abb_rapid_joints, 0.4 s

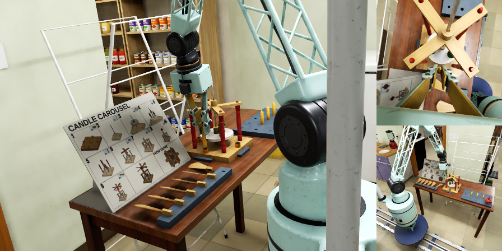R joints 41 27 126 -26 24 85, 461 -451 124, -5 -20 -98, -98 22 0, 12. Torso joints 25. Base. Camera -14 801 579, 37 -87 -31, -93 -36 -11
MoveAbsJ [40.7,26.8,125.8,-26.1,24.1,85.4], vmax, fine, tool0;
g_MoveTo 12.3;
Set_torso [24.6];
Set_base [0.0,0.0,0.0];

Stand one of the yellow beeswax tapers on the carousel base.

MoveAbsJ [40.6,27.3,125.9,-27.2,24.1,86.5], vmax, fine, tool0;
g_MoveTo 0.4;
Set_base [-0.1,0.0,0.0];
